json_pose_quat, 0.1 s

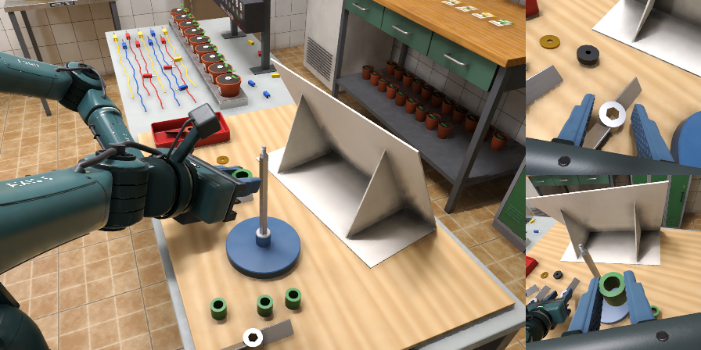R 526 73 298, 59 64 -50, 74 -68 0, 25. L 476 327 50, 59 57 -57, 70 -72 0, 44. Camera 525 -356 656, 5 77 -63, 100 -6 0
{"right": {"position": [0.526, 0.073, 0.298], "rotation": [0.201, -0.794, -0.347, -0.457], "gripper": 0.025}, "left": {"position": [0.476, 0.327, 0.050], "rotation": [0.173, -0.821, -0.335, -0.428], "gripper": 0.044}}

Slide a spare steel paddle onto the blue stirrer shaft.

{"right": {"gripper": 0.000}, "left": {"position": [0.479, 0.329, 0.034], "rotation": [0.173, -0.822, -0.335, -0.428]}}
